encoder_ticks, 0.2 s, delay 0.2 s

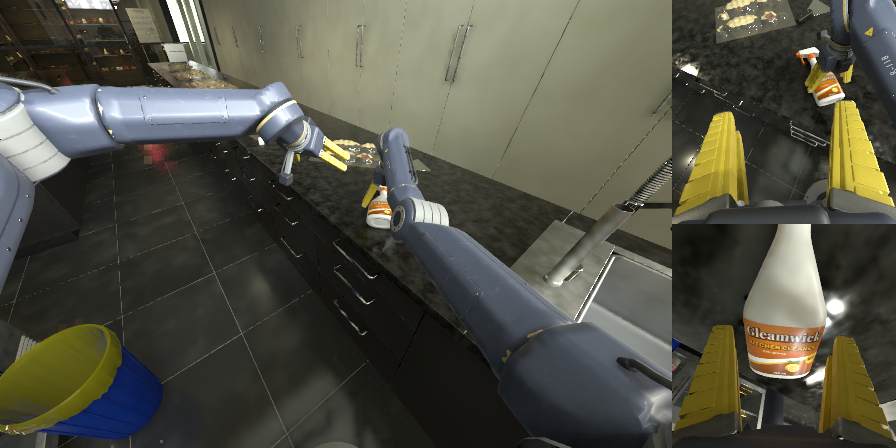R joints 71 0 18 33 110 140 -43, 783 -295 969, -10 3 -99, -36 -93 0, 110. L joints 107 20 -98 99 -132 64 -137, 707 -63 1214, 63 -39 -67, -53 -85 0, 110. Camera 104 -13 1494, 75 -11 -65, -15 -99 0
2856,2053,2250,2427,3298,3643,1561,110,3263,2273,931,3172,542,2781,487,110

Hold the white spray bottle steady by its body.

2836,2049,2259,2440,3306,3621,1572,110,3263,2273,931,3172,542,2781,487,110
